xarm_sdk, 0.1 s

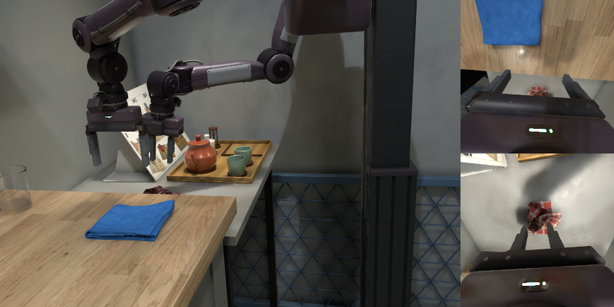R 499 -24 131, 13 -1 -99, -99 10 -14, 40. L 512 230 208, 0 0 -100, 99 -10 0, 110. Base. Camera 111 1169 515, 15 -94 -30, -99 -14 -7
right.set_servo_cartesian([499.0, -24.0, 131.3, -172.2, 0.2, -95.9])
right.set_gripper_position(313)
left.set_servo_cartesian([511.6, 230.0, 208.2, 179.9, 0.2, 84.2])
left.set_gripper_position(847)
base.move(0.0, 0.0, 0.0)

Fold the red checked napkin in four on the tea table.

right.set_servo_cartesian([483.2, -22.5, 111.0, -175.2, 0.1, -95.6])
right.set_gripper_position(189)
left.set_servo_cartesian([511.5, 230.0, 208.3, 179.8, 0.2, 84.2])
